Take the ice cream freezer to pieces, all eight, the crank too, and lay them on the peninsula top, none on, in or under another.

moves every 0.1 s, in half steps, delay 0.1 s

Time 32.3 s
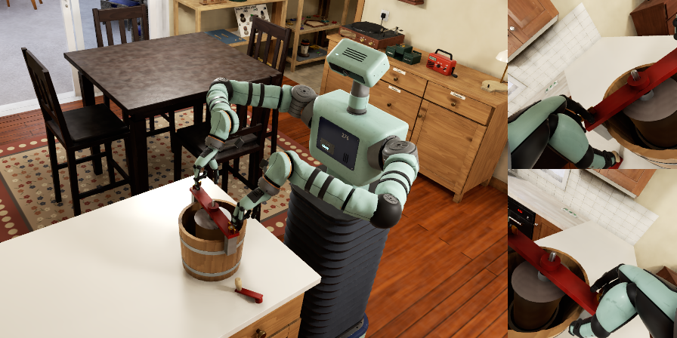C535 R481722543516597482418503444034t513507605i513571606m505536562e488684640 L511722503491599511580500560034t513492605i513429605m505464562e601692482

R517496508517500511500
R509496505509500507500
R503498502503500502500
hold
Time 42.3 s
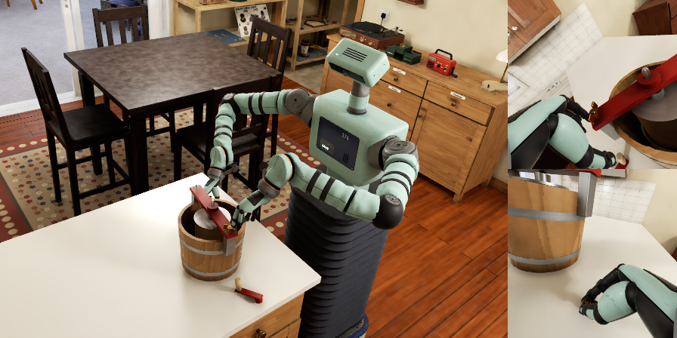C535 R486773573536582454418503442000t513532604i516543605m505538553e498717679 L511721500490599511580501561036t513493605i510425604m505464562e602692482

R499514504t505511496 L490496525
hold
Li502501500
R502498501 Li502499500
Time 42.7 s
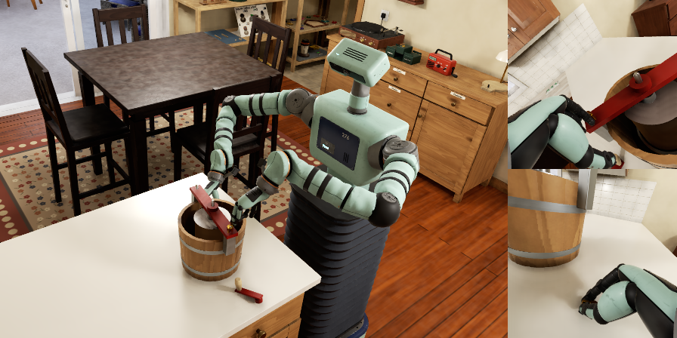C535 R485775574535582454418503443000t514532604i516543606m505538553e498719679 L509721503490599511580501560032t513493605i511433605m505464562e600691483

Li502498500
Li502497500
Rt502507498i499492497 L496498505i501497500
R500500500t501501500i500499500 L487498507i501496500
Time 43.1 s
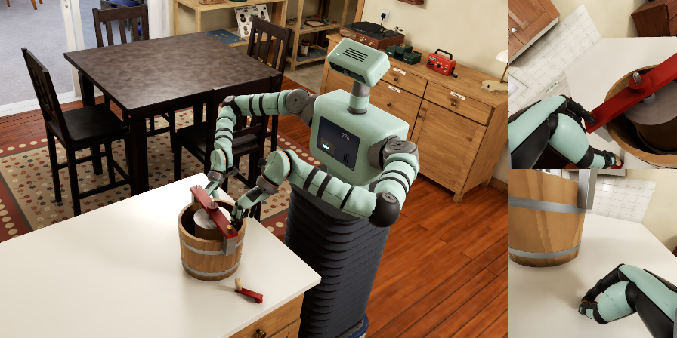C535 R486775574535582454418503443000t514532604i516543606m505538553e498720679 L509721503490599511580501560032t513492605i513432605m505464562e600691483

Rt500499500i500501500 L479498507i501496500
R499500502t500499500i501501500 L479498501i501496500
Rt500498500i501502500 L481498492i501496500
Rt500498500i500504500 L484496485i500499500
